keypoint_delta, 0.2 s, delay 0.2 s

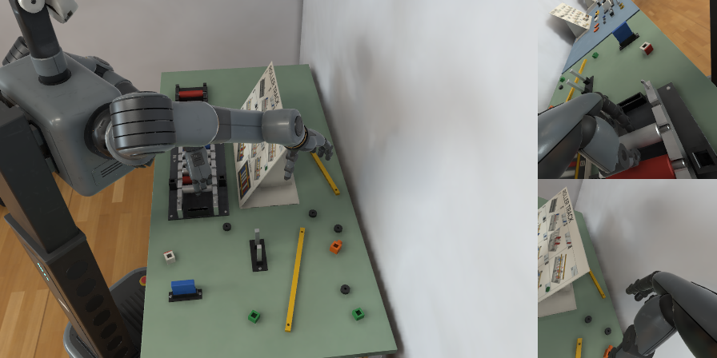R 95 839 858, 0 100 0, 67 0 74, 96, tips 17 -13 122, 29 106 123, 6 107 125, -18 107 121. L -213 1107 1018, -1 99 14, -38 -13 92, 12, tips 17 -27 123, 25 -66 125, 6 -45 63, -14 -43 57. Base. Camera 1932, 1 72 69, 100 -1 0

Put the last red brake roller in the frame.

R500500500 L499450515492499503501500498t501501500i500499500m500501502r500501502 B500500500
